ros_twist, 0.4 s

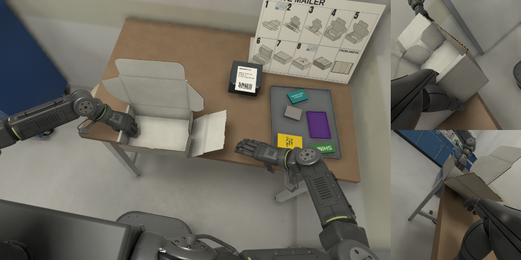R 406 -374 852, 6 19 -98, 32 93 20, 81, tips 13 -31 89, 17 110 90, 3 111 91, -11 111 88, -26 105 71. L 441 95 820, 0 3 -100, -4 100 3, 7, tips 13 -39 105, 17 -59 105, 4 -60 105, -11 -58 102, -24 -59 92. Base. Camera 124 -215 1652, 41 6 -91, 18 -98 1

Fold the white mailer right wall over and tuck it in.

right_twist: {linear: {x: -0.018, y: 0.037, z: 0.121}, angular: {x: -0.08, y: 0.04, z: -0.47}}
right_gripper: {position: 0.081}
right_thumb: {thumb_x: 0.000, thumb_y: 0.000, thumb_z: 0.000}
right_index: {index_x: 0.000, index_y: 0.000, index_z: 0.000}
right_middle: {middle_x: 0.000, middle_y: 0.000, middle_z: 0.000}
right_ring: {ring_x: 0.000, ring_y: 0.000, ring_z: 0.000}
right_little: {little_x: 0.000, little_y: 0.000, little_z: 0.000}
left_twist: {linear: {x: 0.009, y: -0.011, z: 0.020}, angular: {x: -0.10, y: 0.01, z: 0.09}}
left_gripper: {position: 0.013}
left_thumb: {thumb_x: -0.001, thumb_y: 0.017, thumb_z: 0.003}
left_index: {index_x: 0.000, index_y: -0.013, index_z: 0.000}
left_middle: {middle_x: 0.000, middle_y: -0.011, middle_z: 0.000}
left_ring: {ring_x: -0.001, ring_y: -0.014, ring_z: 0.002}
left_little: {little_x: 0.000, little_y: -0.010, little_z: 0.000}
cmd_vel: {linear: {x: 0.000, y: 0.000}, angular: {z: 0.000}}
